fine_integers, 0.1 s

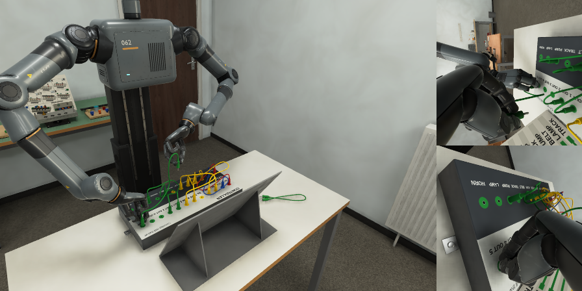R 378 -202 75, 39 11 -91, -45 89 -9, 0, tips 17 38 122, 24 48 123, 6 55 124, -14 42 56. L 334 -9 233, 70 -26 -67, 35 94 0, 4, tips 17 -34 124, 24 -55 124, 6 -56 125, -14 -43 57. Base. Camera 1104 -448 763, -68 57 -46, 63 77 2
37776,-20185,7522,-6567,26404,152,0,1745,3844,12237,2353,4754,12347,560,5458,12395,-1352,4238,5619,33423,-903,23296,4123,22757,-1814,445,1721,-3449,12389,2425,-5526,12390,560,-5562,12532,-1354,-4267,5654,0,0,0

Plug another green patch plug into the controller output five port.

38274,-20268,7264,-6560,26447,127,0,1952,6052,11299,2261,3792,11907,560,4266,11845,-1350,4240,5618,33616,-926,23244,4125,22778,-1816,0,1795,-4456,12120,2428,-5185,12266,560,-4921,12230,-1335,-4192,5718,1,0,-1
